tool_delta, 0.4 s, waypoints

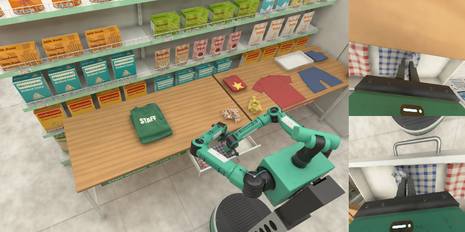R 529 1582 933, 21 97 13, -85 25 -47, 4. L 475 1579 1027, 26 97 2, 84 -24 49, 11. Base. Camera 2359, 3 77 63, 100 -4 0

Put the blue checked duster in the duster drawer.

R501539522513501497496 L503460520486498497495 B500500500
